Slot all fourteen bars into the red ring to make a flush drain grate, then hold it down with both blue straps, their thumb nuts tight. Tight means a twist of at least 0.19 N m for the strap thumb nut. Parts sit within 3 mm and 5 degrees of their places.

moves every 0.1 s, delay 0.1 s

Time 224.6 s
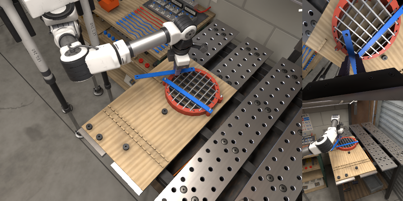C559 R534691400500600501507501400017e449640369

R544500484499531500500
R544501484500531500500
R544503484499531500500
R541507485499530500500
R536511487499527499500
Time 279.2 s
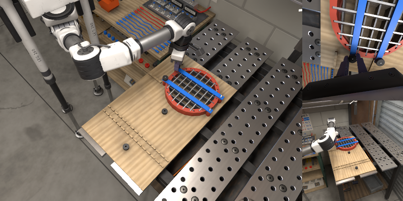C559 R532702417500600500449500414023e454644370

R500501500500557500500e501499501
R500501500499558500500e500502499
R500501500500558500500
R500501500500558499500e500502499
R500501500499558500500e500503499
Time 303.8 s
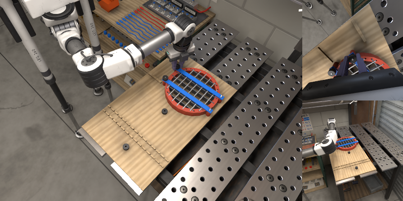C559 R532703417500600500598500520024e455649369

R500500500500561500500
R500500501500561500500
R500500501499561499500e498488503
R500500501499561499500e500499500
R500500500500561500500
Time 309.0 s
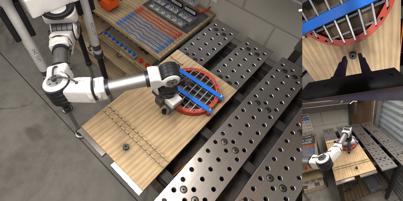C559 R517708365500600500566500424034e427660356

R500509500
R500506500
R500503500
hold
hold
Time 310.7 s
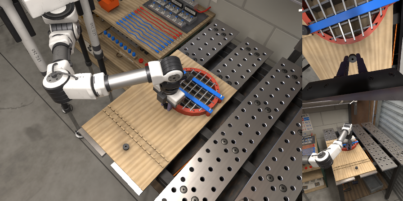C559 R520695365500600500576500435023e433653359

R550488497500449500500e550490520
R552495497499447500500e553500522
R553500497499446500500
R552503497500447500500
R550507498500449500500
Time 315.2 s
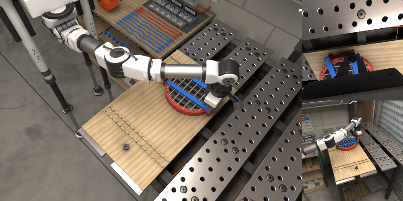C559 R562701363500600500422500437023e475656383

R500502500500559500500
R500502500500559500500
R500502500500558500500
R500502500500558500500
R500502500500559500500
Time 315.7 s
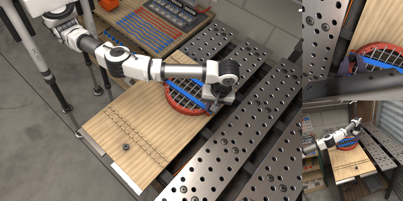C559 R563701363500600500407500536023e475656383

R500502500499559500500
R500502500499558500500
R500502500500554500500
R500502500500535500500
R500502500500514500500
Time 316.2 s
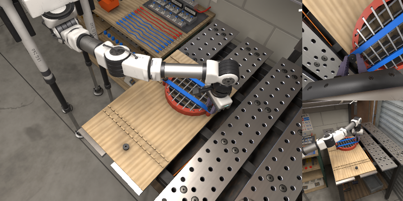C559 R563701363501600500479500598023e474655383

hold
hold
R500502500500497500510
R500502500500490500500
R500502500500471501500
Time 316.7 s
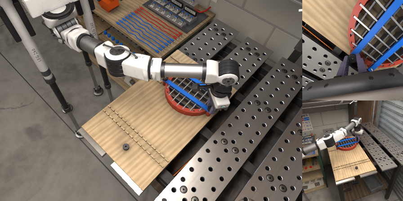C559 R563701363501600500481500598023e474655383

R500502500500452501500
R500500500500442500500
R499499500501440500500
R500499500501440500500
R501500500500440500500
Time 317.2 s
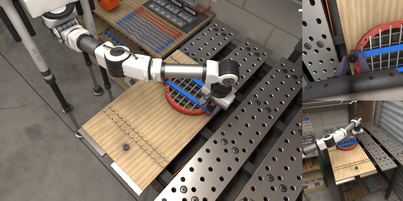C559 R562702363500600500411500546033e475656383

R500500500500440500500
R500500500500440500500
R500500500500440500500
R500500500500440500500
R500500500500440500500
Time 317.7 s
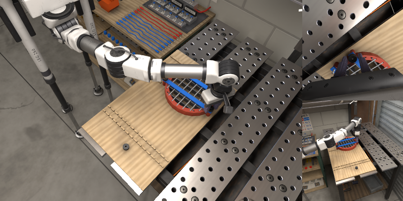C559 R562702364500600500418500443033e475656383

R500500500501440500500
R500501500501440500500
R500501500500440500500
R500500500500440500500
R500499500500440500500
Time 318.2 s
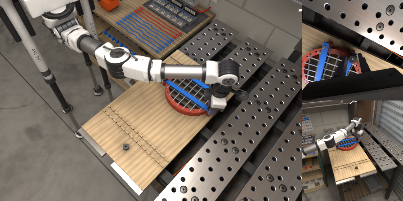C559 R562702363500600500512500401033e474657383

R500500500500440500500
R500500500500440500500
R500500500500440501500
R500500500500440501500
R500500500501439500500
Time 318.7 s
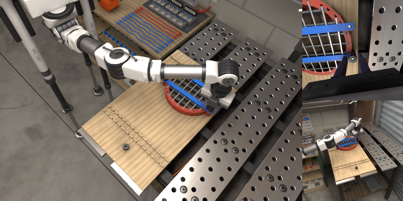C559 R562702363500600500594500465033e475657383

R500500500501439500500
R500500500500440500500
R500500500500440500500
R500500500500440500500
R500500500500444501500
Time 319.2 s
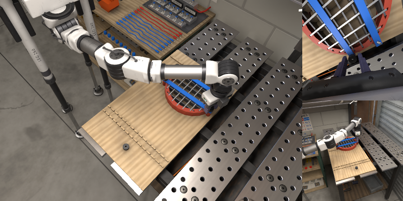C559 R562702363501600500574499567033e474657382

R500500500500464501500
R500500500500486500500
hold
hold
R500500500500504500467
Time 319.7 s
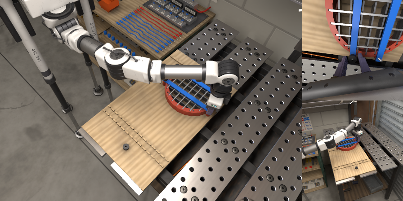C559 R562702363500600500539500592033e475658382

R500500500500510500500
R500500500500529500500
R500500500500548500500
R500500500500558500500
R500500500500560500500
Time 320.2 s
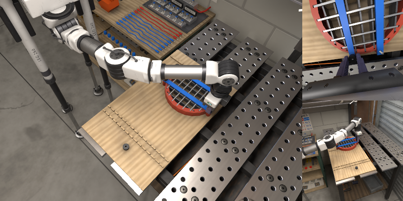C559 R562702363500600500579500562023e475657383

R500500500500561500500
R500500500499561500500
R500500500499560500500
R500500500500560500500
R500500500500560500500
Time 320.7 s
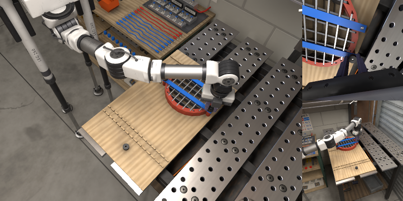C559 R563702363500600500591500458023e475657383

R500500500499560500500
R500500500499560500500
R500500500499561500500e500503500
R500500500499561500500
R500500500499560500500
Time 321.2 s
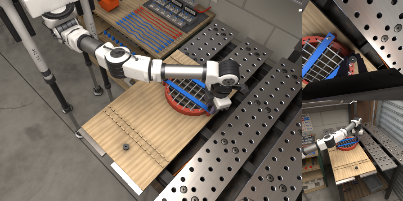C559 R563702363500600500505500400023e475657383

R499500500499560500500
R499500500499560500500
R499500500499560500500
R500500501499560500500
R500500501500561500500
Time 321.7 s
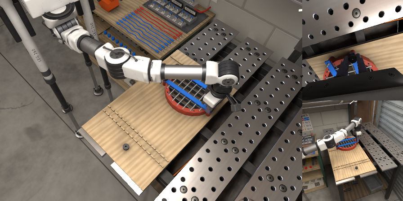C559 R563702363501600500414501449023e474657382

R500500501500560500500
R500500501500560500500
R500500501500560500500
R500500501500560500500
R500500501500560500500
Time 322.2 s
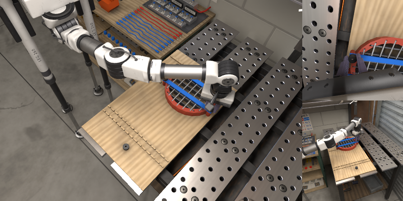C559 R562702363500600500415500553023e474656383

R500500501500561500500
R500500501500557500500
R500500500500536500500
R500500500500514500500
hold
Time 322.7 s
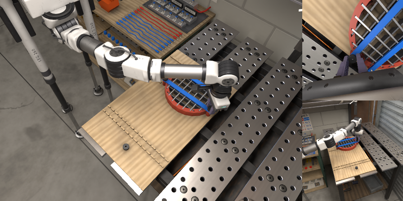C559 R562702363500600500485500599023e474656383

hold
R500500501500496500510
R500500501500489500500
R500500500500471500500
R500500500500452500500
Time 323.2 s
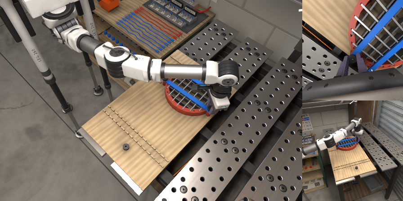C559 R562702363500600500475500597029e474656383

R500500500500442500500
R500500500500440500500
R500500500500439500500
R500500500500439500500
R500500500500440500500
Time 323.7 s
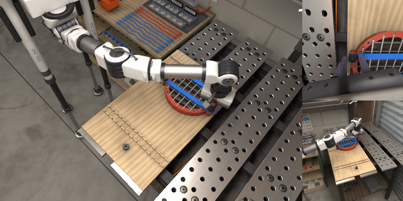C559 R562702364500600500404500526033e474656383

R500500500500440500500
R500500500500440500500
R500500500500440500500
R500501500500440500500
R500501500500439500500
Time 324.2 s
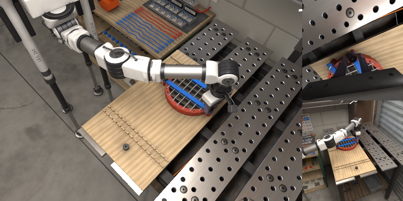C559 R562702364500600500432500427033e474657382

R500500500500439500500
R501499500500440500500
R500499500500440500500
R500500500500440501500
R500500499500440501500
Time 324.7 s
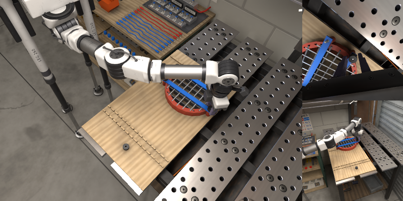C559 R562702364500600500534500406033e475657383

R500500500501439500500
R500500500501439500500
R500500500500440500500
R500500500500440500500
R500500499500440500500
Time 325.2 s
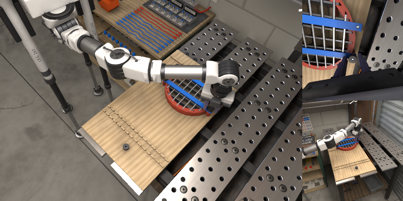C559 R563702364500600500599500487033e475658383

R500500500500440500500
R500500500500440500500
R500500500500439501500
R500500500500443501500
R500500501500464500500
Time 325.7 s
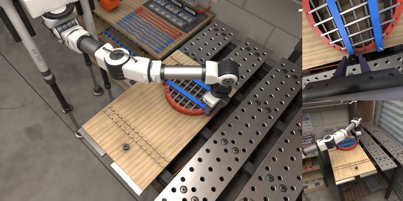C559 R562702363500600500558500582033e475658383

R500500500500486500500
hold
hold
R500500500500504500467
R500500499500511500500
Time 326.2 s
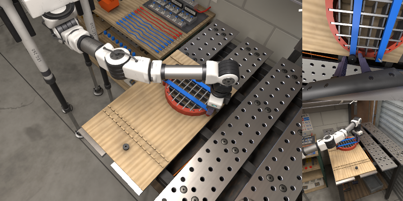C559 R563702364500600500539500592033e475658383

R500500499500530500500
R500500500500548500500
R500500500500558500500
R500500500500560500500
R500500500499560500500
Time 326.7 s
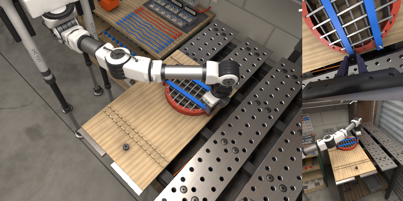C559 R562702363500600500590500544024e475658383

R500500500499560500500
R500500500499561500500
R500500500500561500500
R500500500499560500500
R500500501499560500500
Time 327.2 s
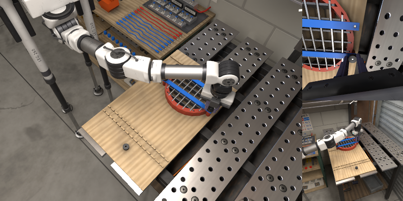C559 R562702363500600500580500440024e475657383

R500500501499561499500
R500500500499561499500
R500500500499560500500
R500500500499560500500
R500500500499560500500
